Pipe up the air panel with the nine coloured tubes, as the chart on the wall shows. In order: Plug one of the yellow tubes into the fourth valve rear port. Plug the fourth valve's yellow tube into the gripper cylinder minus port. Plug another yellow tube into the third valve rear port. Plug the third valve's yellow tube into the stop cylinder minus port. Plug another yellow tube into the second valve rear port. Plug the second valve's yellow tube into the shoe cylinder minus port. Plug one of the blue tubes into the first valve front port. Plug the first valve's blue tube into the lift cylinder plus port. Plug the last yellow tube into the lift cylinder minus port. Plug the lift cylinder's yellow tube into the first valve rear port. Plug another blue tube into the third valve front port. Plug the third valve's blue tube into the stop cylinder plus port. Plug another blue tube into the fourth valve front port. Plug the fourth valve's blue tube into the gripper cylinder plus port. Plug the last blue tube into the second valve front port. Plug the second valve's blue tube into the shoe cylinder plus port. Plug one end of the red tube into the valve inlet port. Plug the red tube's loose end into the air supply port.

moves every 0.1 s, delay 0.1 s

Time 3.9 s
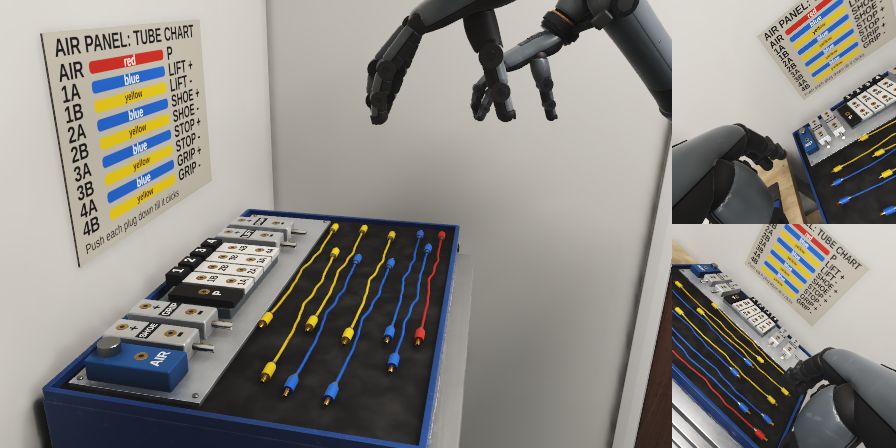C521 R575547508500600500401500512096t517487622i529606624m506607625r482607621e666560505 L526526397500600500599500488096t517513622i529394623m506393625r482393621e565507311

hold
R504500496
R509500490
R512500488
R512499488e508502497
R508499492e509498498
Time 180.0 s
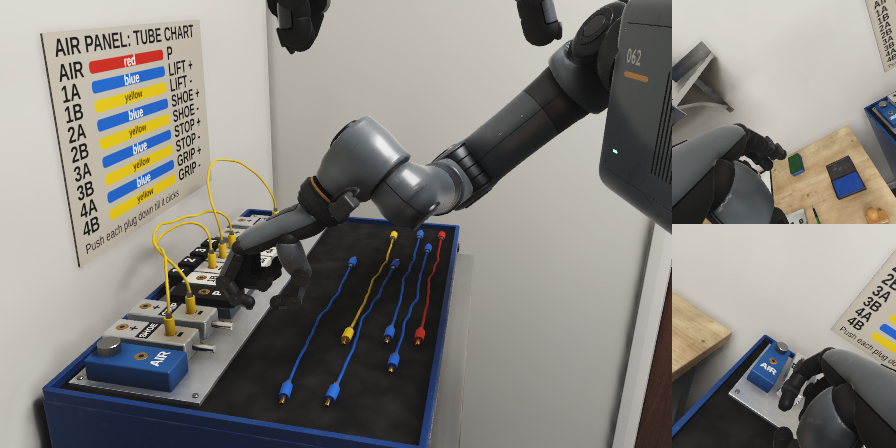C521 R478590415492599487403495526007t518530607i525562609m506544575r487540567e552571488 L510503329500600500600500498096t517513622i529394623m506393625r482393621e610484292

R516524499486512498500
R508531500489509499500
R502530500492506500500
R500525500495505500500
R500513501497503500500
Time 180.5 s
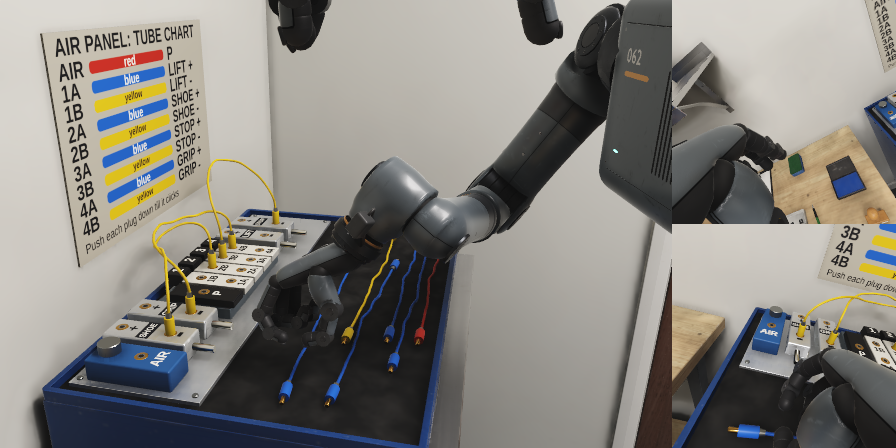C521 R486604413490593465411507545007t517530607i525562609m506544575r487540567e567580489 L510503329500600500600500498096t517513622i529394623m506393625r482393621e610484292

R500504501
hold
hold
R498505494501498500500
R495509488501497499500e491498495
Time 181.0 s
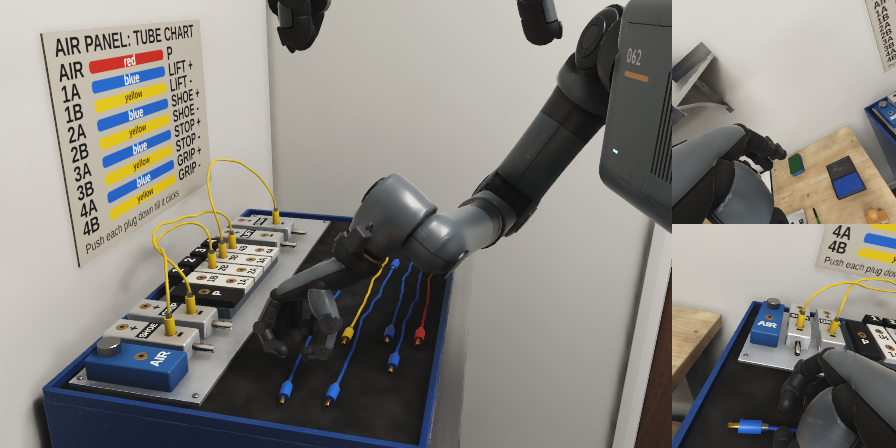C521 R486607414489592463412508547007t518530607i525562609m506544575r487540567e569581489 L510503329500600500600500498096t517513622i529394623m506393625r482393621e610484292

R494511486500497499500
R495511488500497500500
R498509492
R499507497
R500507499
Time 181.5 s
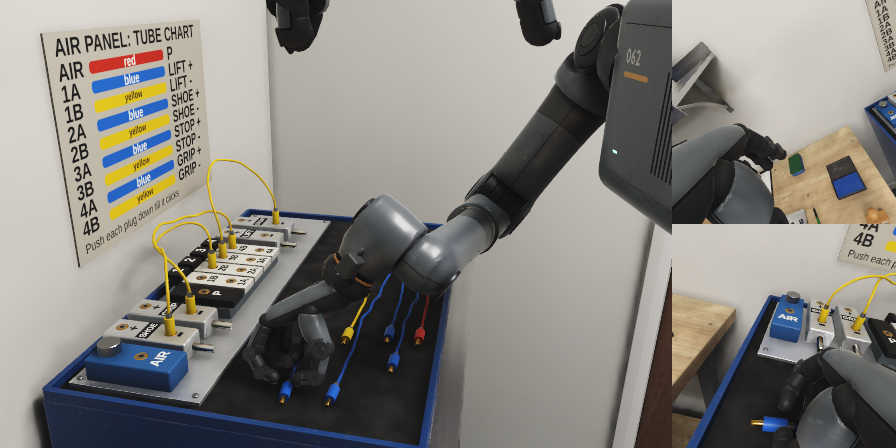C521 R483613408491593463410508542007t518530607i525562609m506544575r487540567e566581485 L509503329500600500600500498096t517513622i529394623m506393625r482393621e610484292

R500507500
R500504500
hold
hold
R501500500
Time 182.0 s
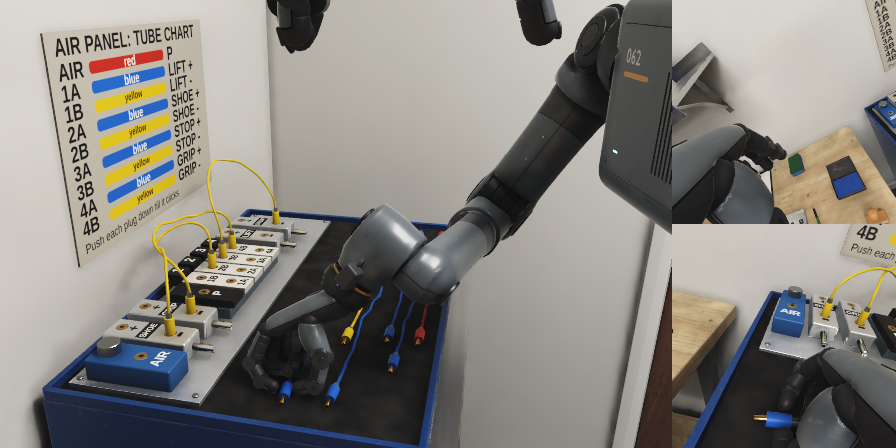C521 R483615408491593463410508542007t518530607i525562609m506544575r487540567e566581485 L510503329500600500600500498096t517513622i529394623m506393625r482393621e610484292

hold
hold
R501500500
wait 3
R500501500t500504500i500495500
hold
hold
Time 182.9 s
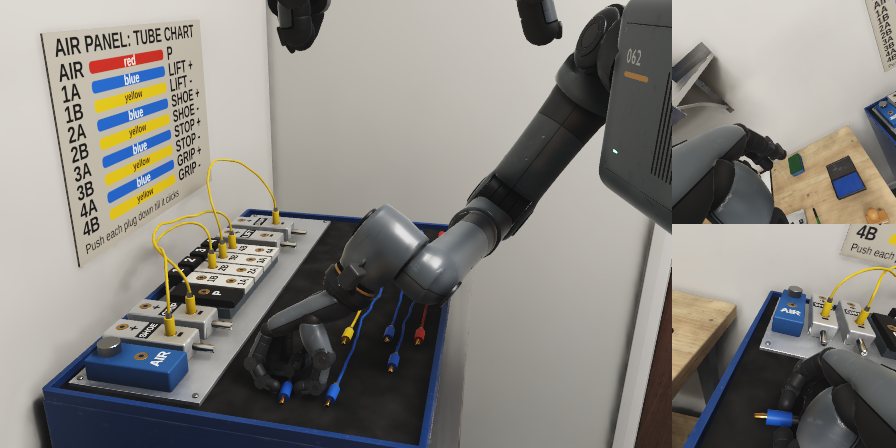C521 R484615408491592463410508542006t518531607i525562609m506544575r487540567e567581485 L510503329500600500600500498096t517513622i529394623m506393625r482393621e610484292

Rt500500501
Rt500499500i500499499m500500499
Rt500501499i500497498m500500497r500500497
hold
Rt500503499i500497499m500500497r500500497
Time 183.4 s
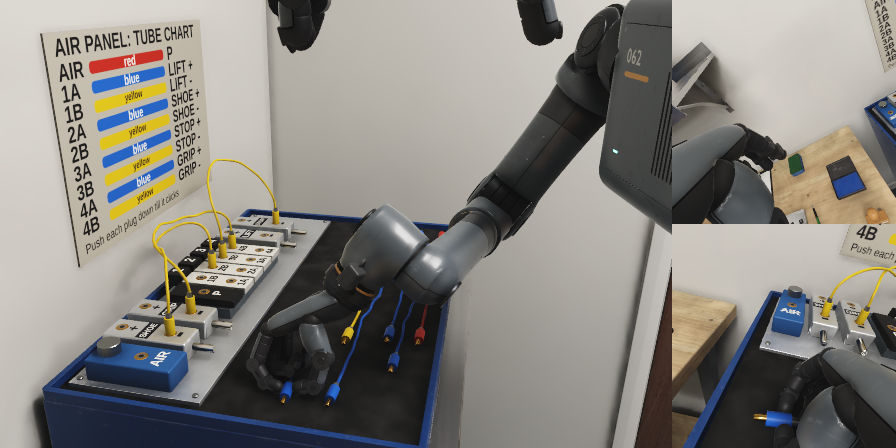C521 R484615408491593463410508542002t518533607i525558608m506544574r487540566e567581485 L510503329500600500600500498096t517513622i529394623m506393625r482393621e610484292

R500498500m500500497r500500497
R500495500t500502500i500498500m500500497r500500497
R500492500t500501500i500499500m500500497
R500491500r500501499
R500487501t501502500i500498499
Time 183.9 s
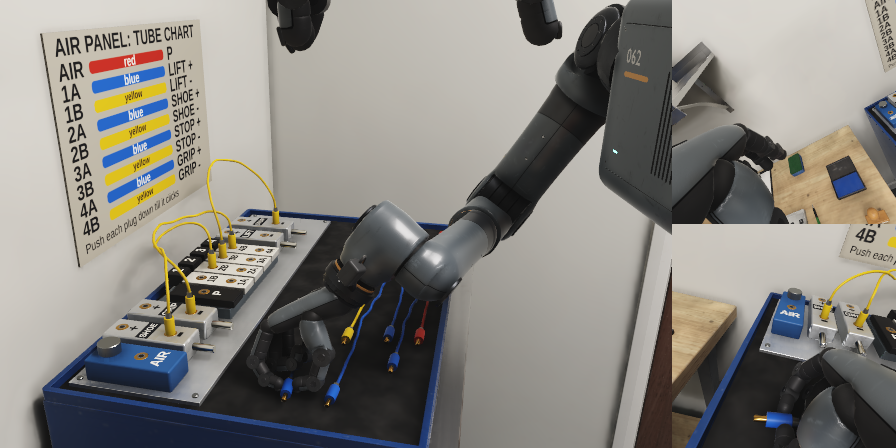C521 R484614407491593463410508542001t517533607i525557609m506544569r487540561e566581485 L510503329500600500600500498096t517513622i529394623m506393625r482393621e610484292

R500484501
R500484501
R500487500e494496501
R500493500
hold
